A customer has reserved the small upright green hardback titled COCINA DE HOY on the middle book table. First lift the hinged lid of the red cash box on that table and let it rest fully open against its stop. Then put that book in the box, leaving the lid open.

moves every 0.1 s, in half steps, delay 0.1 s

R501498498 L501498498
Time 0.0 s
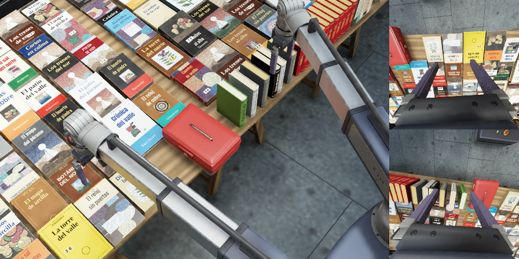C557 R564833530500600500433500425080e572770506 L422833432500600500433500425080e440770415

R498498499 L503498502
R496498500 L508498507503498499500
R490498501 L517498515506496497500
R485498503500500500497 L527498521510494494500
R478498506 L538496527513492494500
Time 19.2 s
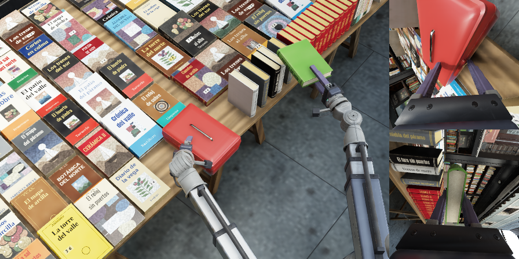C557 R596864548459500591500400501031e620863466 L486907497509570571487571431066e493863430

L502492497503504506500
L502490497504506509500
L505488496506508513500
L505484496509508517500
L505482496509508519500
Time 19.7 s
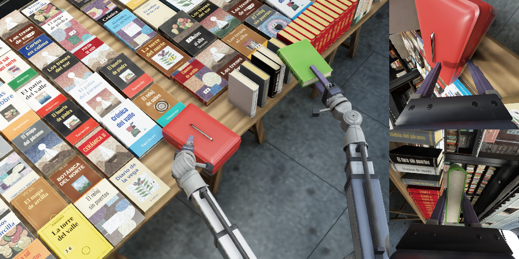C557 R596864548459500591500400501031e620863466 L487905497507567574478573435066e494863429

L505482496509506519497
L505482499509506519500
L506480497509504519496
L508480498509502519500
L508480498508500521495
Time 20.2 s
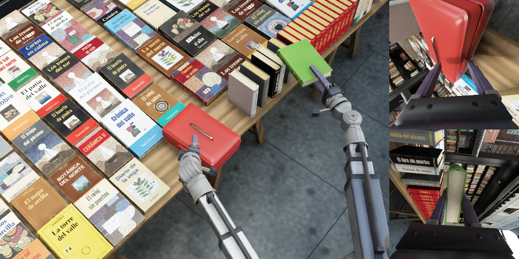C557 R596864548459500591500400501031e620863466 L488902496499561579462573443063e499863425

L506480497507498520500
L505478496507498520497
L503478495507496520500
L504478498507494520500
L504478500507492520500
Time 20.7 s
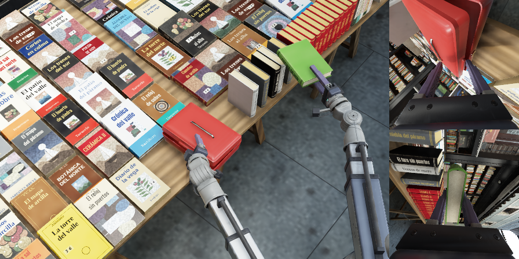C557 R596864548459500591500400501031e620863466 L489898495486555582450568446059e507863421

L503478502504492521496
L503476502504492521500
L503476502504492521497
L505476503504492521500
L507476504504490521500
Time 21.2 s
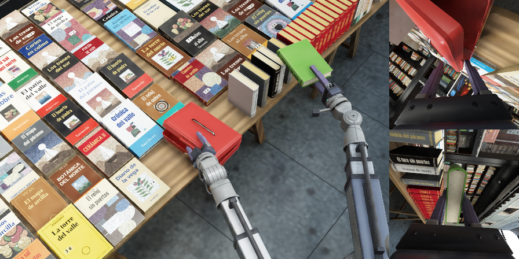C557 R596864548459500591500400501031e620863466 L490893496471548583442560445053e516863420

L507474504502490520500
L509474505501492522496
L509474505501492522500
L509474505501492522500
L508476507502494517500
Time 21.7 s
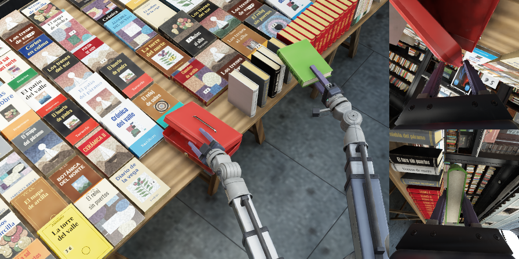C557 R596864548459500591500400501031e620863466 L492888497456540581436550441050e525863422

L508480507501496514500
L504486505499496509500
L503490502499498506497
hold
L500494500500500500500
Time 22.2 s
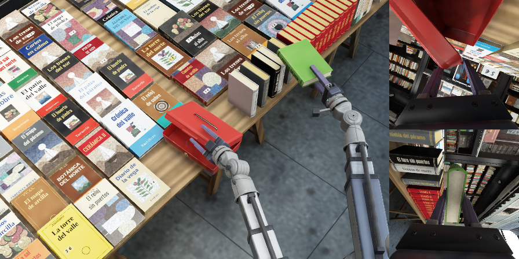C557 R596864548459500591500400501031e620863466 L494885499450535579433543439050e531863424

hold
hold
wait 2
L501496498500500500500
L503494499499500502500
L503490502499498506500
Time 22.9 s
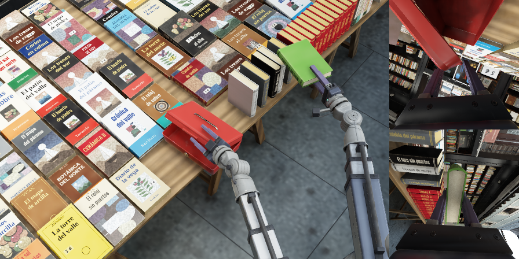C557 R596864548459500591500400501031e620863466 L494885499450534579433543439047e531863424

L507486504498496511500
L509482508499496513500
L511480509498496515497
L512476512496494519500
L513474514497494521500
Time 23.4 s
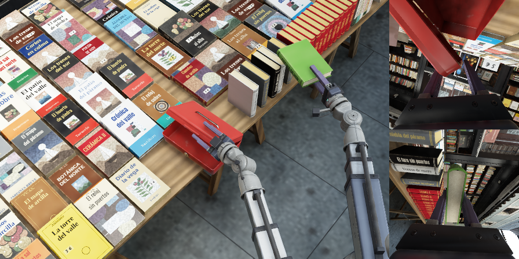C557 R596864548459500591500400501031e620863466 L496881501442529576431533435047e537863428

L513474517496494523500
L513476517495494520500
L515478518493496519500
L517478519493496519500
L516478516493496519500
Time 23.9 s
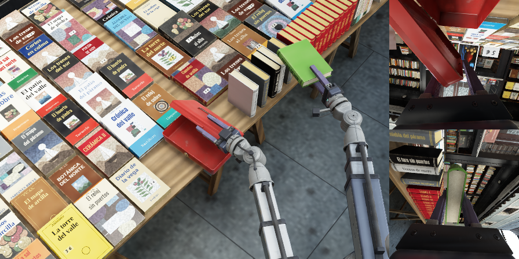C557 R596864548459500591500400501031e620863466 L499877505435521573430518431045e543863434

L516480516492496518500
L516482516492498518500
L518482517492498518500
L519482518491498516500
L518484520491498516500
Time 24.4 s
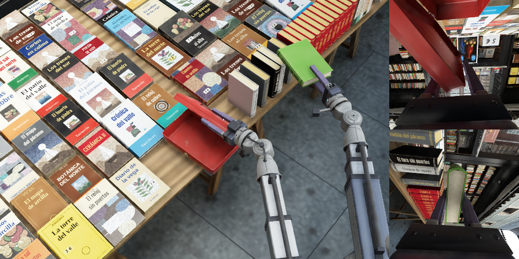C557 R596864548459500591500400501031e620863466 L504873509429515569430502428045e549863440

L517486519491498516500
L518486520489498515500
L518488520489498515500
L516488521489498515500
L517490522487498514500
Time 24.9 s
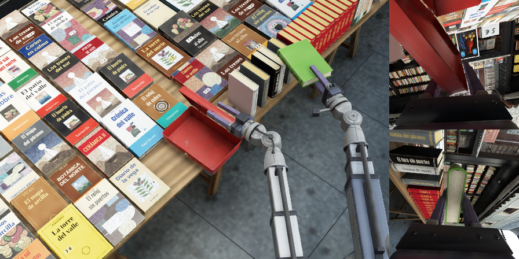C557 R596864548459500591500400501031e620863466 L508870515426511567432486428044e555863447

L518490520486500515500
L518492520486500513500
L517492519486498513500
L518494520486498513500
L519494518486500513500
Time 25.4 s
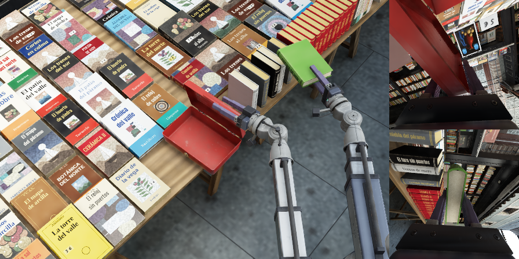C557 R596864548459500591500400501031e620863466 L513869521424509565436469429044e560863454

L518494517486500513500
L518496517487500511500
L514496515489500507500
L510498511491500507500
L506496506494500503500
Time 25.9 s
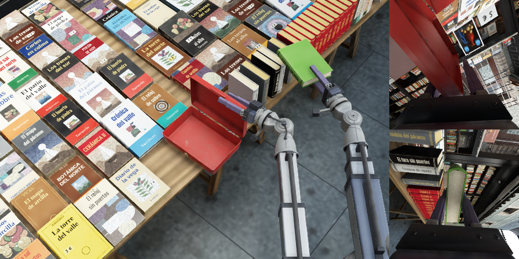C557 R596864548459500591500400501031e620863466 L518869525423508564440456433044e564863460

L502496504496500502500
L502496501
hold
L499496497
hold
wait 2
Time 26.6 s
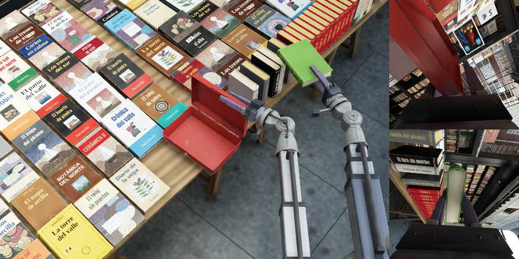C557 R596864548459500591500400501031e620863466 L518869526423508564441453434044e565863461

hold
L498498499498500499503
L500498500
L502498501498500499506
L503498502
L505498503498500499505
L505498503
L505500503498500499506
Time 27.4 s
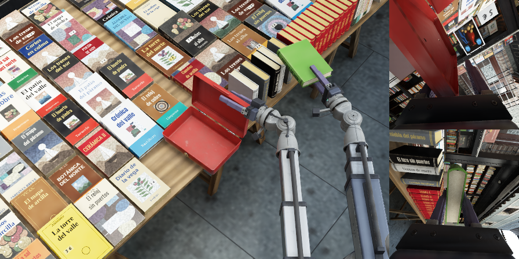C557 R596864548459500591500400501031e620863466 L519869527423509564441453435056e566863462

L506500506
L506500506498500499505
L506500506498500499500
L505500503498500499505
L505500503
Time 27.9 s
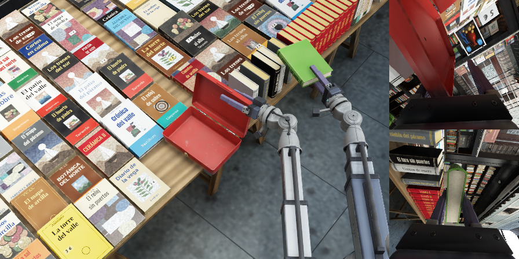C557 R596864548459500591500400501031e620863466 L521870529424510564440452436072e567863464

L505500503498500499503
L504500505
L504498505498500499503
L502498504
L503498502
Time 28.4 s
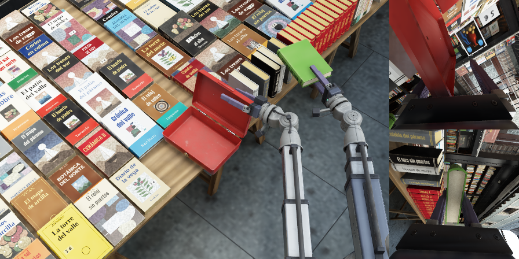C557 R596864548459500591500400501031e620863466 L522871531423512563440452436079e569863466

L503498502498500499500
hold
hold
hold
R498490499 L502494497
L502490497502500501500
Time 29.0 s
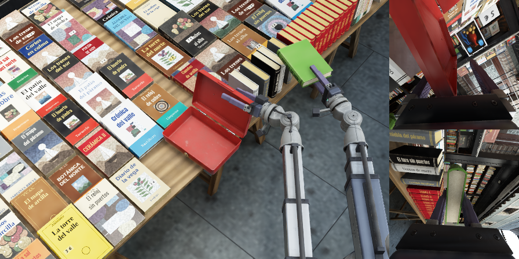C557 R596864548459500591500400501031e620863466 L523871531423512563440451437079e569863466

R498488499503500502500 L503482495505500503500
R499488497506500501500 L503476495508500507500
R499486497506500501500 L507468492511500509500
R501484498507500504500 L509460489512500512500
R501480498507500504500 L511454485514500513500
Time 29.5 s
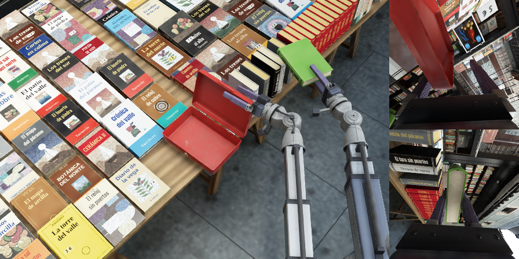C557 R596863548459499591501400499031e620863466 L524866530423504564442452434079e570863465

R501480498507500504500 L512450484515500514500
R499480497508500502500 L515448483515500514500
R499478497508500502500 L517448482516500516500
R499476497510500503500 L520448482516500516500
R498472496510500506500 L519450479517500515500
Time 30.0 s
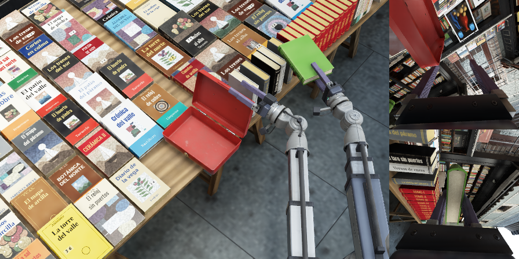C557 R596859548459494591503400494031e620863466 L528855527424487563448454428079e573863462

R486466492514498508500 L509458466514500513500
R471462486515494506500 L494466450510498511500
R457466479515492506500 L475476432
R449472477511490504500 L462484427502498504500
R442478476509488505500 L451488425502498501500
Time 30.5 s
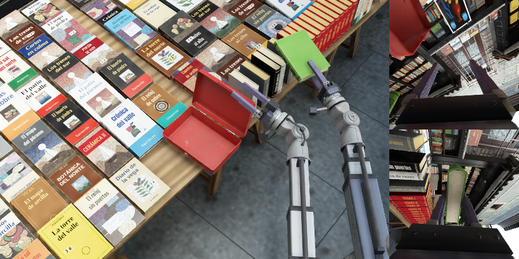C557 R590853546456483588508401485031e618863466 L527847515425474561453456423079e573863454

R445482475507488504500 L448492430502496501500
R446484473505488503500 L447494432
R444486472505488503500 L446496434500496500500
R441490470503488502500 L442498433
R440492467503488502500 L441500435499496497500
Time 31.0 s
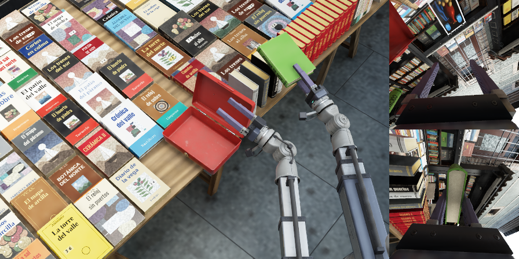C557 R576850540447480583511402483031e611863463 L514846498424473559455456422079e563863438

R441492466503488502500 L441504435499496497500
R442492464503486502500 L442506436498496496500
R440494460502486501500 L440508437498496496500
R437494456502488501500 L438508440496496495500
R437494456502488501500 L439510441496496495500
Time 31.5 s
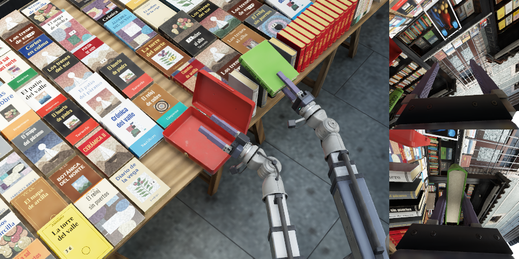C557 R561850531439480576513402484031e604863459 L499848483421476557457456421079e552863423

R436492458503488502500 L440512440497496494500
R438492459503488502500 L442512436497496494500
R438492459503488502500 L447514436497496494500
R439494457502488501500 L443516434495496493500
R442494457502490501500 L441516435495496493500
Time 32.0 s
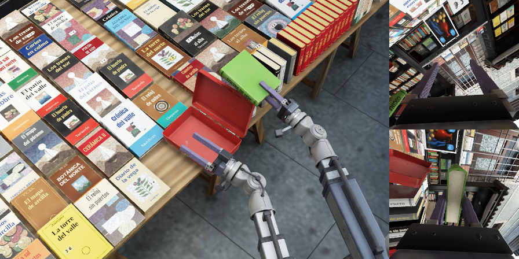C557 R545850521431479569514402485031e595863454 L485852468419482555457456421079e541863410

R443494459501490503500 L440514437495496493500
R443492462501490503500 L440514440495496493500
R446492469 L441516442495496493500
R451494473502496501500 L444516442495496493500
R455498478 L444516442495496493500
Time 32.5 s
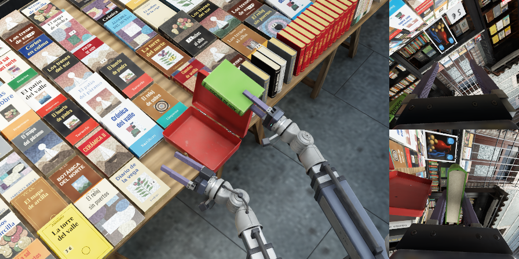C557 R530850511426480565515402487031e585863448 L468856451416489553457455422079e529863394

R459500483500498500500 L441518442495496493500
R460504481499498497500 L440520444494496490500
R460508481498498496500 L442520445494494490500
R461514480496498495500 L441522442494494490500
R460518481494498494500 L441524442494496490500
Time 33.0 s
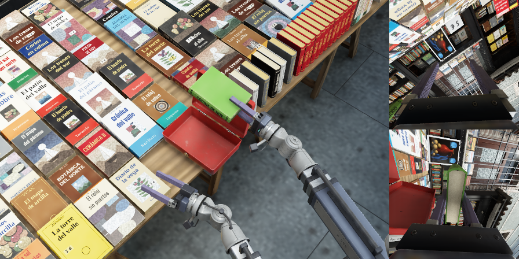C557 R519853507425485564512401490031e578863445 L453862437413498550456455422079e519863384

R460524481493498491500 L440524440494496490500
R456528484493498489500 L443522439494496490500
R457536486489498487500 L446522445494496490500
R457540491487498486500 L453520454496496491500
R462542494487500486500 L464514467497496494500
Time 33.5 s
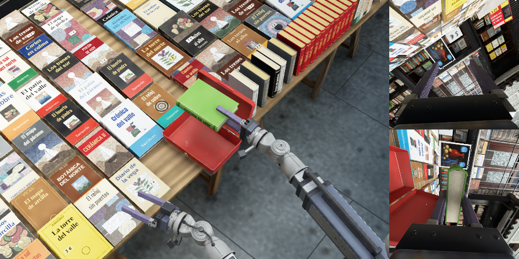C557 R510862504423498564502400498031e572863443 L440867425412507548455455423079e511863375

R470540499487500486500 L480508479498498496500
R477540503487500486500 L492504490
R481540505487500486500
R484540507487502486500 L500498500
R484538507487502486500
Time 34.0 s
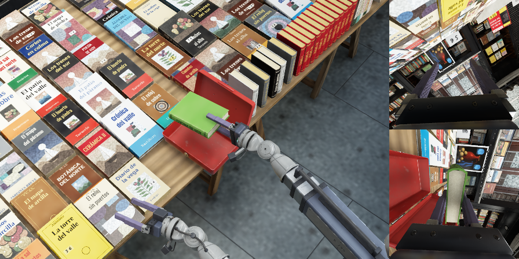C557 R503874504424517563487401511031e565863444 L437869421412510547454455423079e507863372

R489536507487502486500
R493536505487502486500
R498534503489502487500
R500530504491502488500
R502522504492502490500
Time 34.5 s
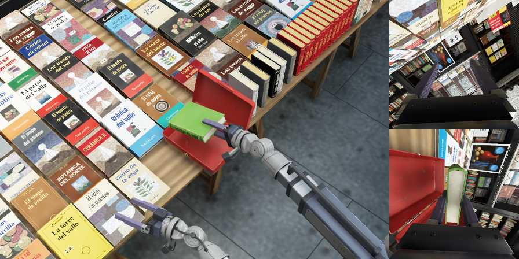C557 R501885506429534562474406522031e560863447 L437869421412509546455455423079e507863373

R501516503492502493500
R500510500496502495500
R500504500
R500498500500500500500
hold
